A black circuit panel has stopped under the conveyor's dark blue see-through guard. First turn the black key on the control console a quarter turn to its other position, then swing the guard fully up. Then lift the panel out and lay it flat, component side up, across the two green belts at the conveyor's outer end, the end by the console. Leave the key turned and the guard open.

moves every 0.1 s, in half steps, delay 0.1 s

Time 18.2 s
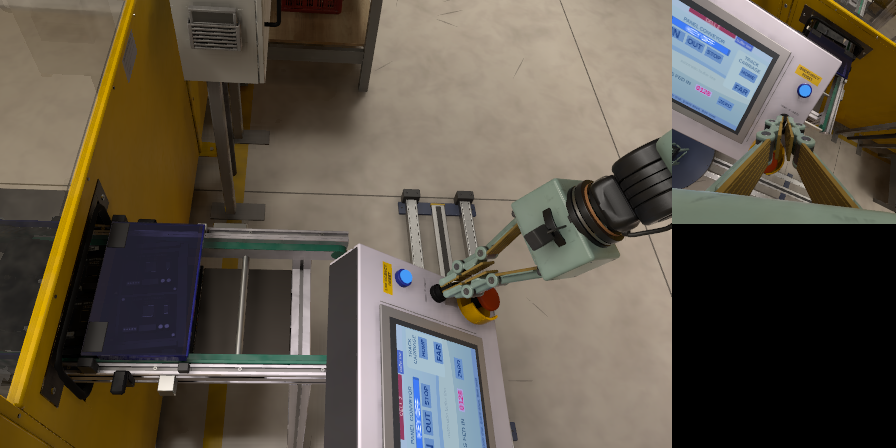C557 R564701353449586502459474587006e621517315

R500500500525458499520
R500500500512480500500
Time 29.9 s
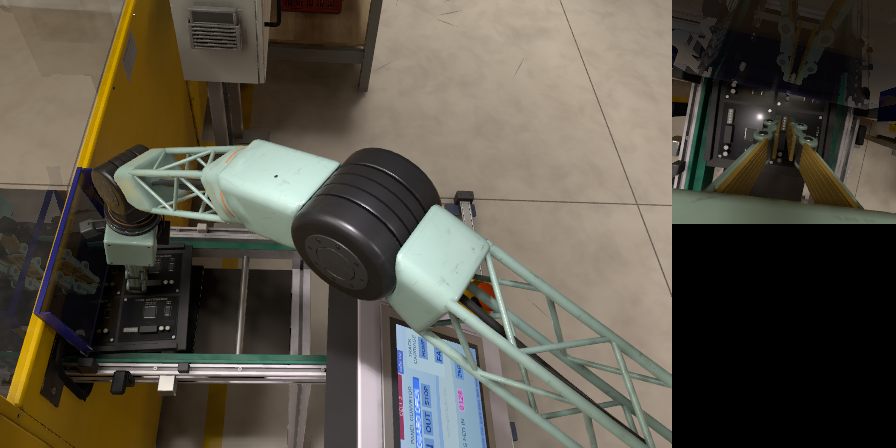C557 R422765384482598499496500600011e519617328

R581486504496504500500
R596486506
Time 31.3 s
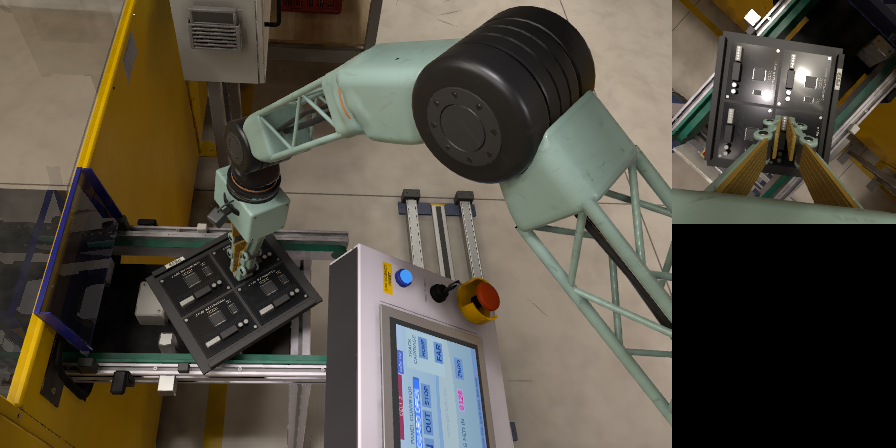C557 R474755388488598487434502576012e544587341

R532498507499452498500
R531500505500452500500
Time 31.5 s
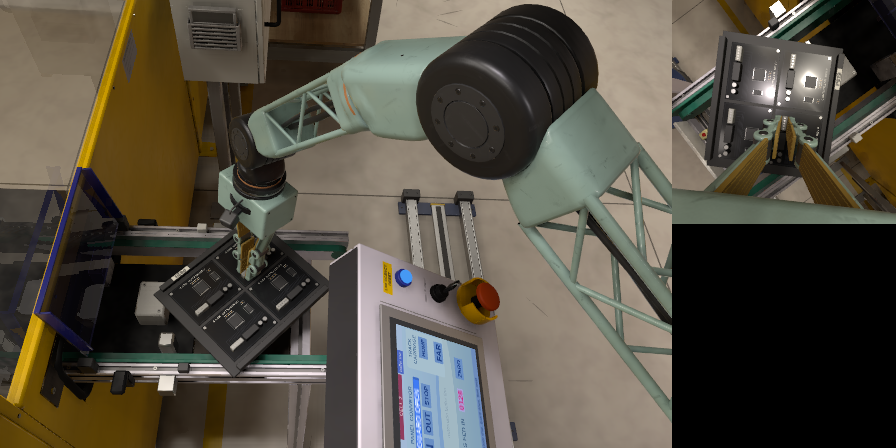C557 R478755388491598485421502562012e544588342

R529502502500452500500
R525506499497452499500
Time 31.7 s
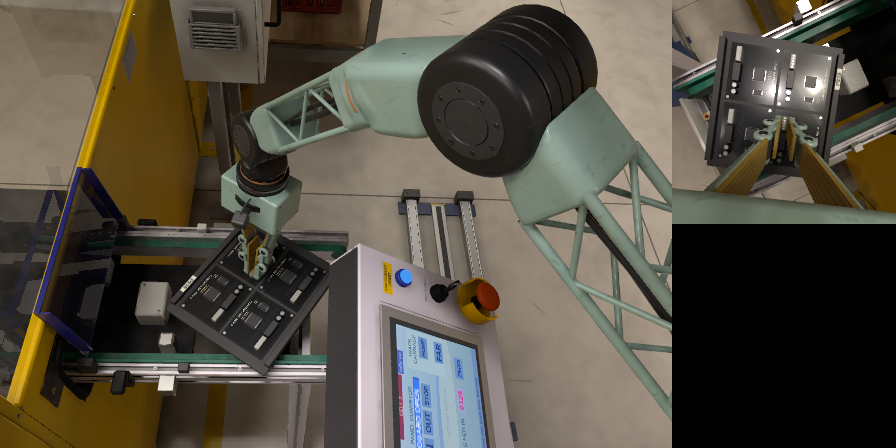C557 R482755389495599484409502541012e545588343

R521510497497452499500
R517514497499454498500
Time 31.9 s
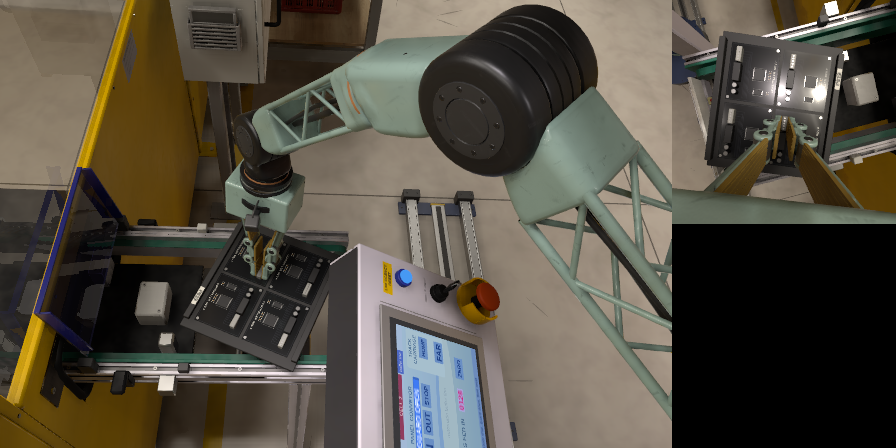C557 R484756389497598483404502528012e545590343

R513512495500462500500
R509510495499470498500
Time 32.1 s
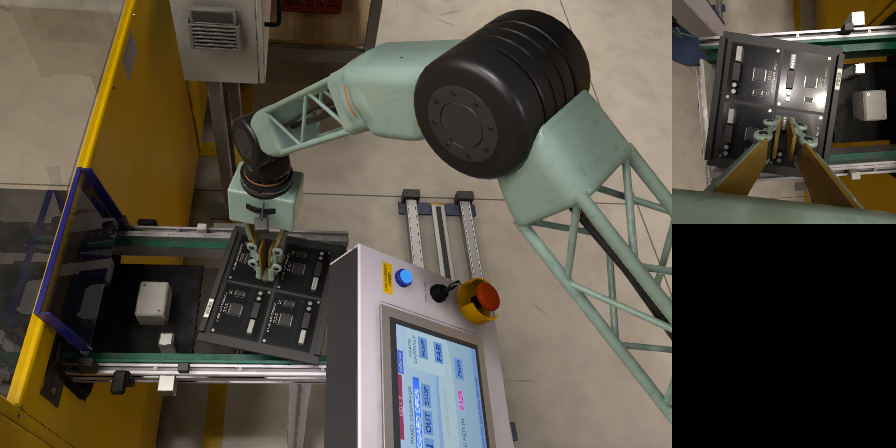C557 R485758388500599483401502511012e544591343

R505504497497482499500
R502500499
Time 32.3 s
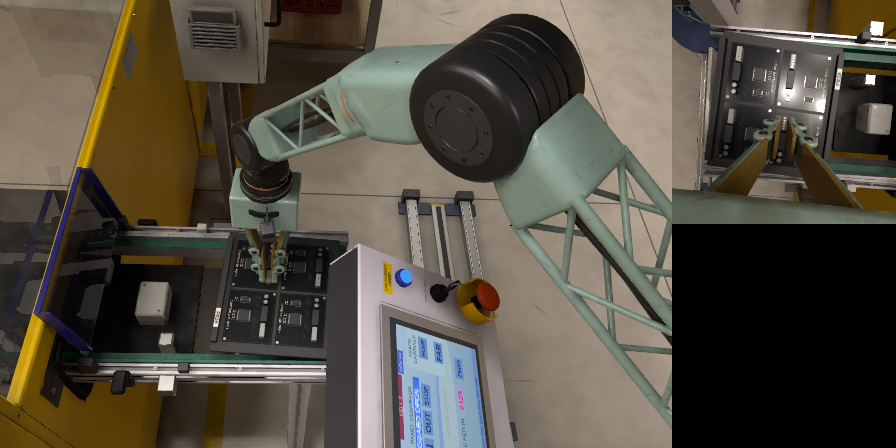C557 R486759388502599483400502500011e543592343

hold
R502496499499500498500
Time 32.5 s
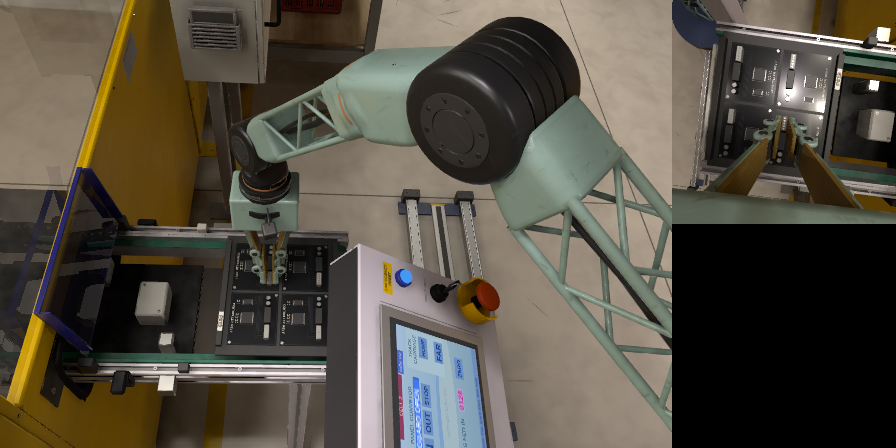C557 R486760388502598483400502500011e543592343

hold
R500496500
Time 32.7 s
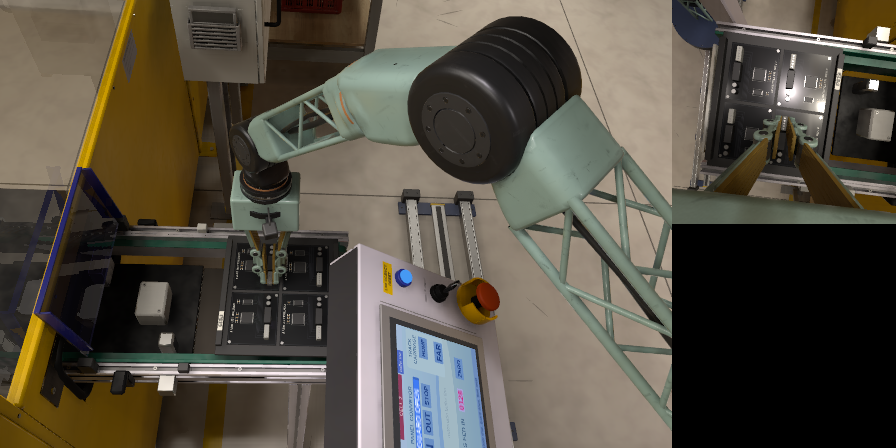C557 R487760387502598483400502499011e543592343

R500500500
R500510500
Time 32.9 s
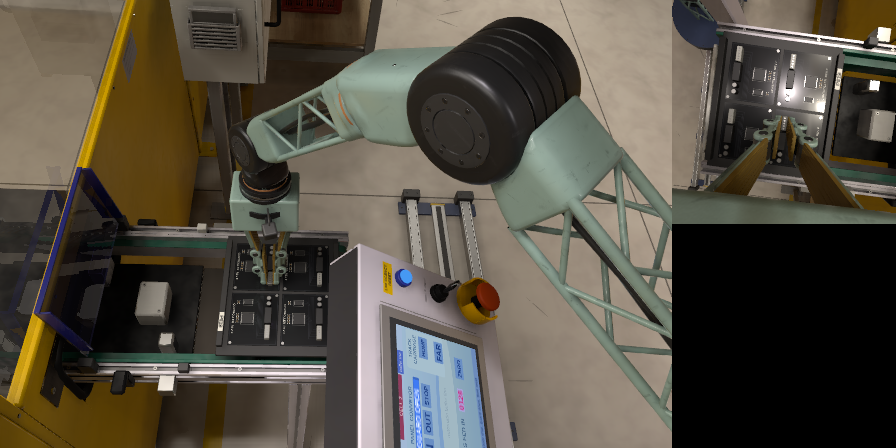C557 R486760388503598483400503499011e543593343

R502522499498498501500
R502526499
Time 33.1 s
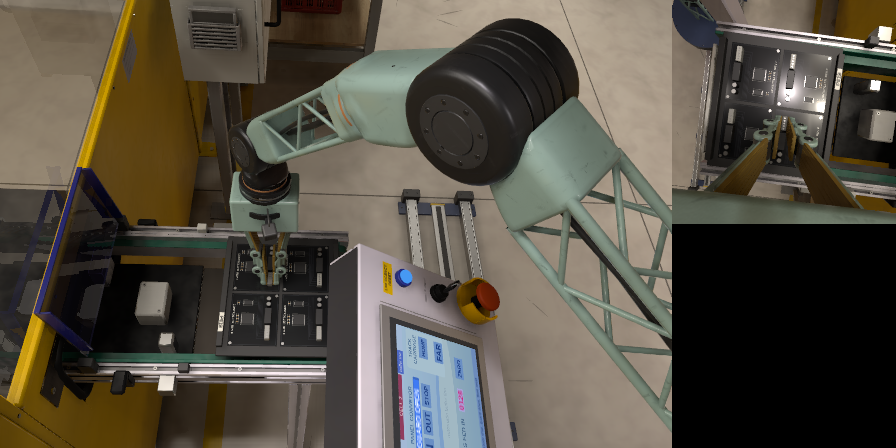C557 R487763387502598483400502499012e542594344

R503522501
R500514500
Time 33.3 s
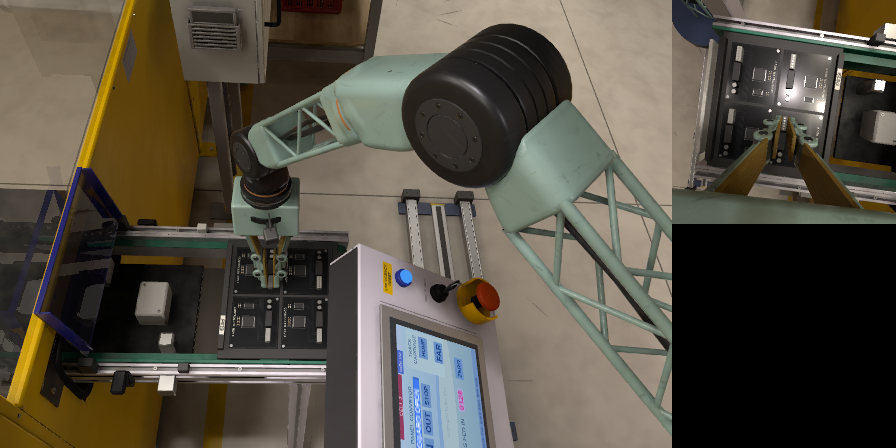C557 R487765387502598483400502498011e542596345

R500506500
R500500500
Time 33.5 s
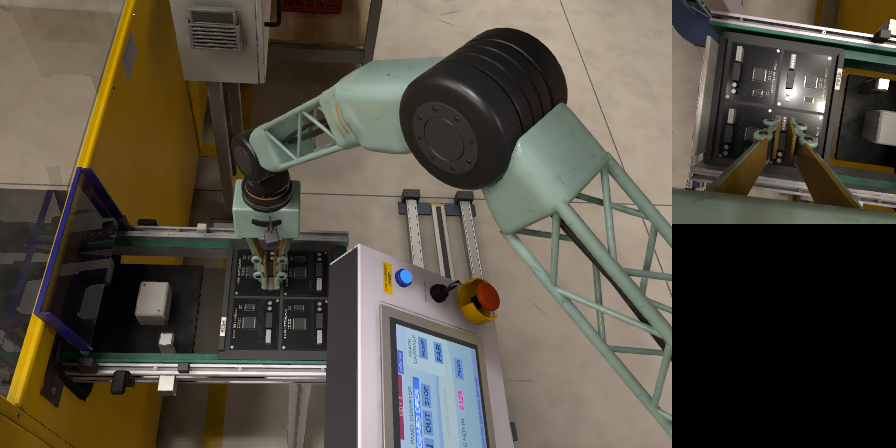C557 R487766388502598482400502498012e542597345

hold
hold
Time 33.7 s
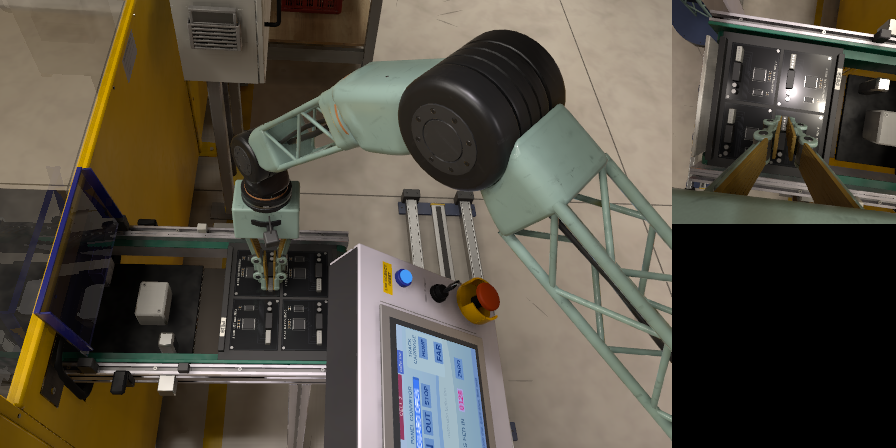C557 R487766388502598482400502498012e542597345

hold
R500504500500502500518
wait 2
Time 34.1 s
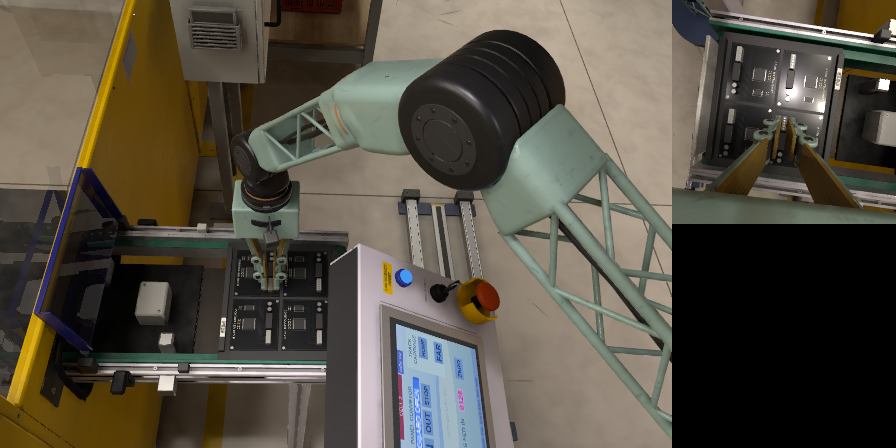C557 R487766387502598482400502498012e542597345

hold
hold
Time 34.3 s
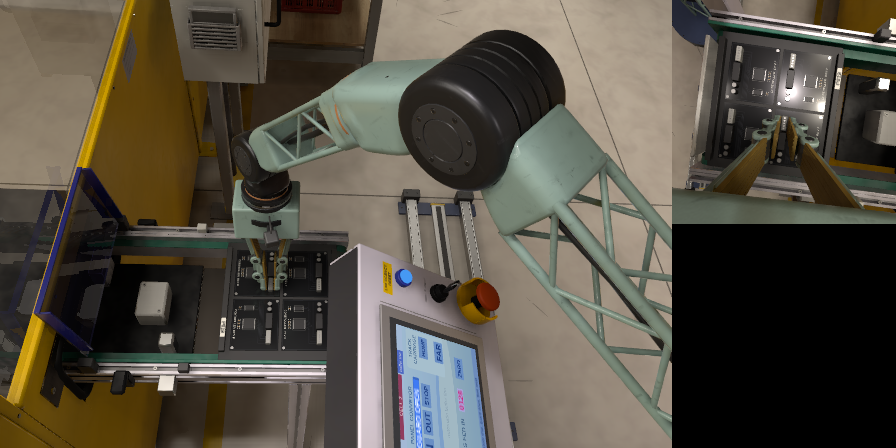C557 R487767388502598482400502499029e542597345

hold
R500494500
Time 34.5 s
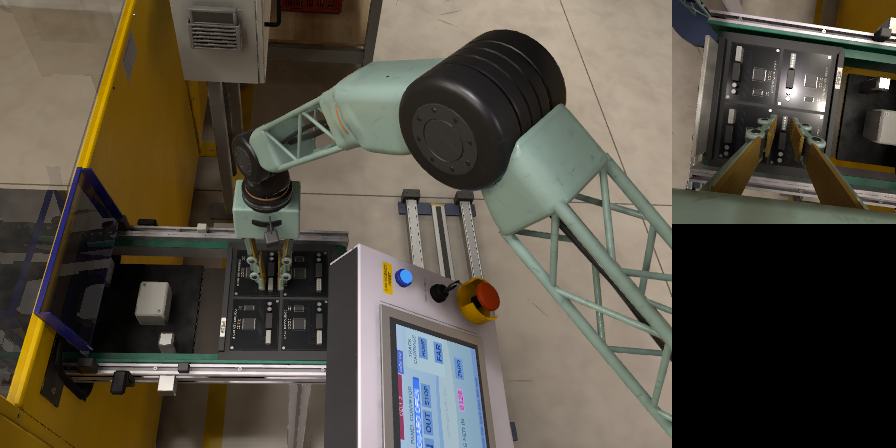C557 R487767388502598482400502499029e542597345

R499478503
R501452509500500500504
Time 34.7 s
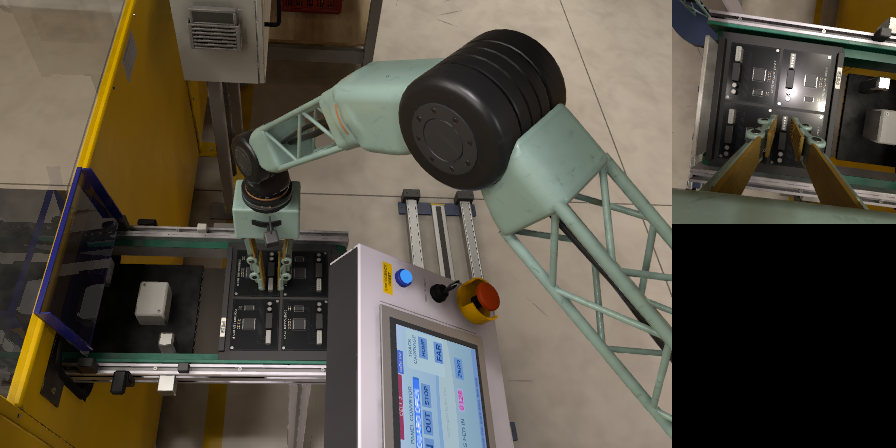C557 R487766388502598482400502499030e542596345

R502430515
R503414521500498500510
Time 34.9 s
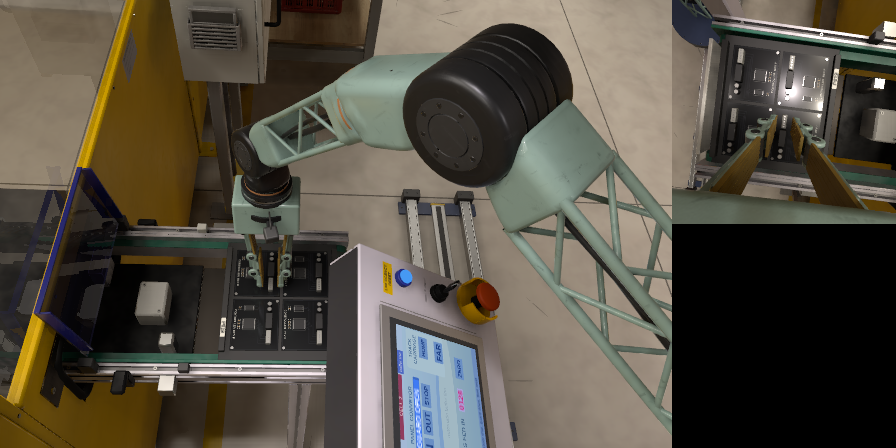C557 R487760389502598483400502499034e544591344

R504408527
R505412529499500498508
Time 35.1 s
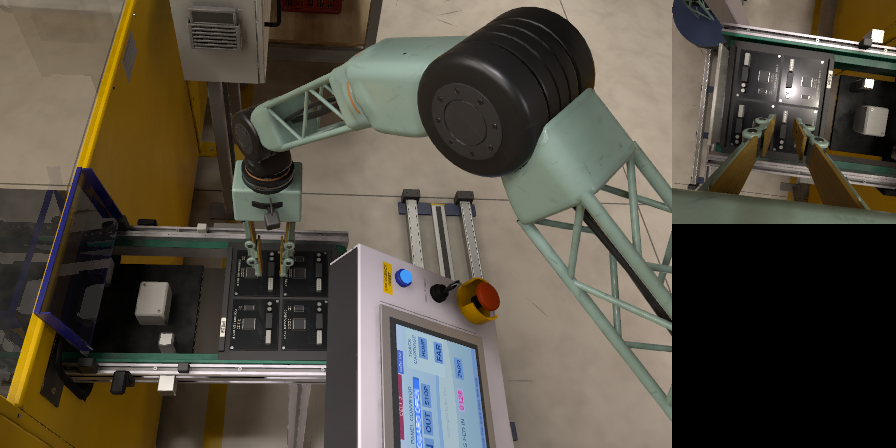C557 R487750391501599483400501498042e547585343

R507422528
R507438524
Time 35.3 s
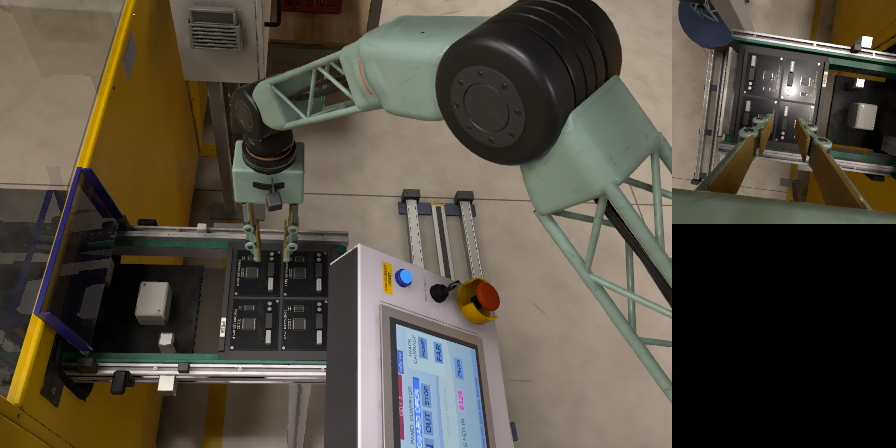C557 R488741394501599483400501499050e550581342

R505456516
R502476511
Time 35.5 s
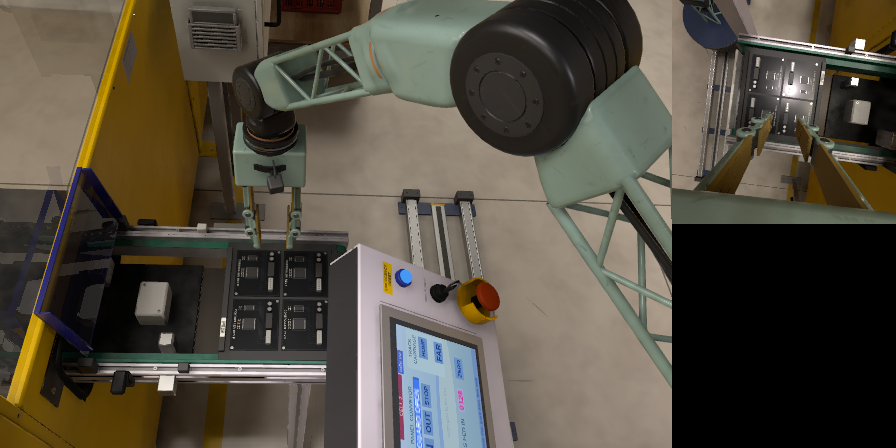C557 R489735397502599483400501499050e551579342

R500488504
hold
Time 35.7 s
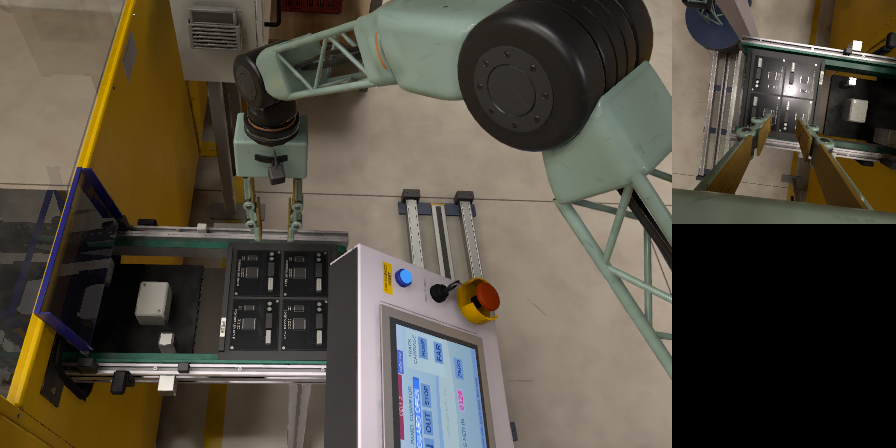C557 R489732398502598483400502499050e552579342

hold
hold
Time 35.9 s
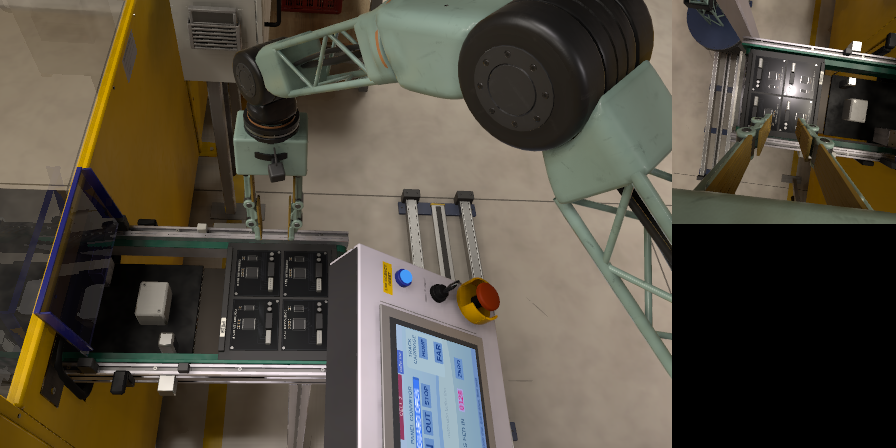C557 R489732398502598483400502499050e552579342

hold
hold
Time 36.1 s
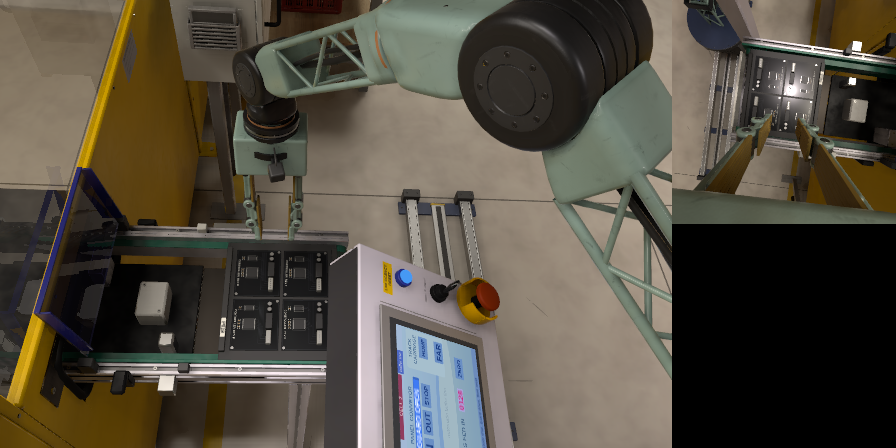C557 R489732398502598483400502499050e552579342

hold
hold
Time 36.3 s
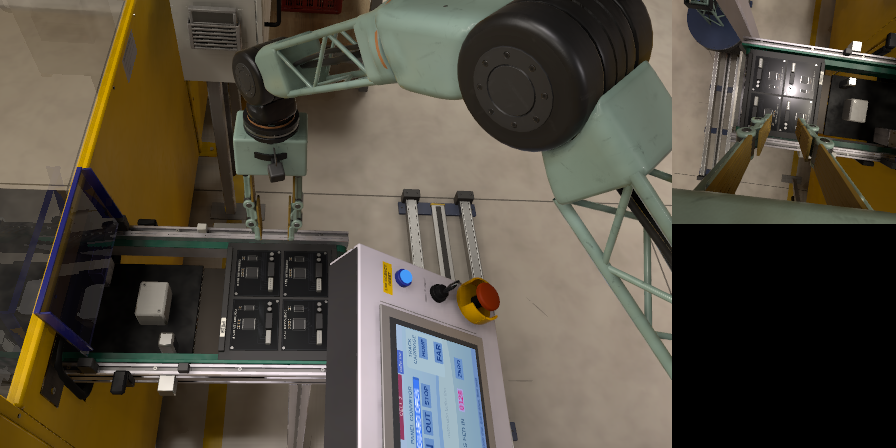C557 R489732398502598483400502499050e551579342

hold
hold
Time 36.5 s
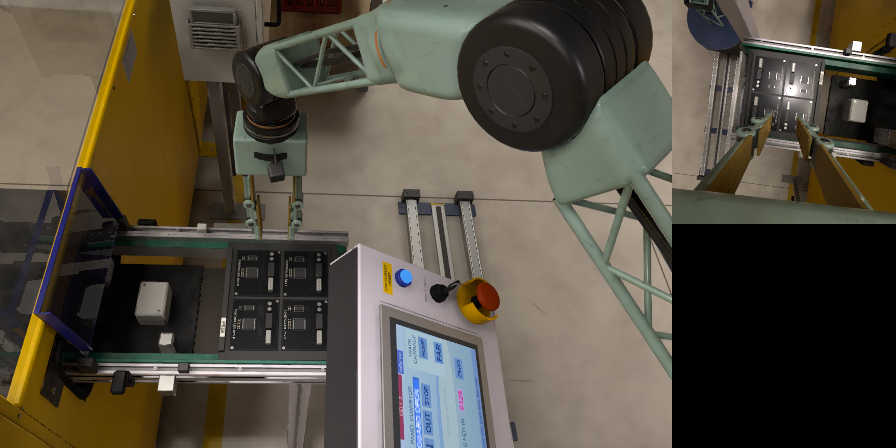C557 R489732398502598483400502499050e551579342

done
